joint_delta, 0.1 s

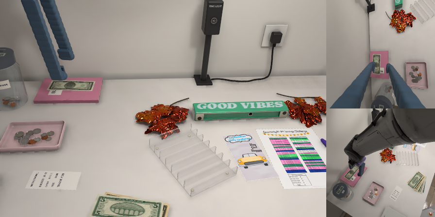R joints -41 48 92 -5 21 100, 713 579 890, 26 18 -95, -77 -55 -32, 60. Torso joints 222. Camera 252 -195 1330, 64 51 -58, 64 -77 3

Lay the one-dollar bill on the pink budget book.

R500487504503517497500
